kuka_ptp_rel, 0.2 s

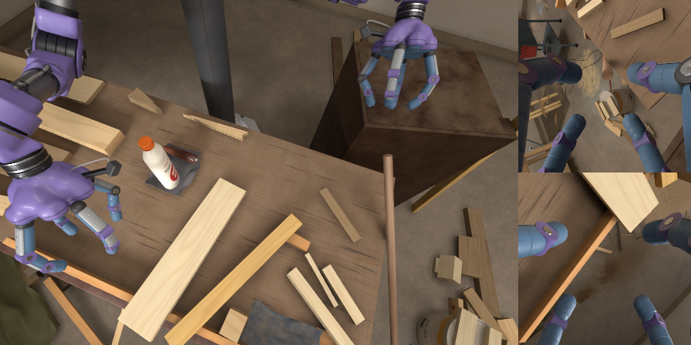R joints 27 30 93 61 -111 83, 701 -470 973, 46 -8 -88, 59 -72 37, 110, tips 0 -65 179, 65 0 179, 0 65 179, -65 -1 179. L joints 12 33 113 75 -84 71, 668 297 1030, 68 -37 -63, -70 -61 -39, 72, tips 0 46 179, 46 0 179, 0 -46 179, -45 1 179. Camera 922 -193 1500, -38 19 -90, 40 92 3

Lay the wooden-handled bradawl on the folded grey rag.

END
